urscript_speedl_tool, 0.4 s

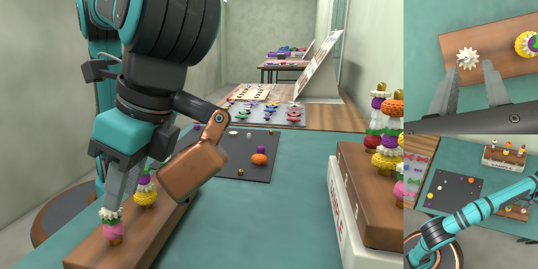R -111 184 321, -36 93 12, 30 0 95, 29. Camera 301, -1 32 95, 100 4 0

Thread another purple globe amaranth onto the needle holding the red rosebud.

speedl(in_tool([-0.078, 0.189, -0.014, 0.02, 0.00, 0.01]), a=5)
rq_move(179)
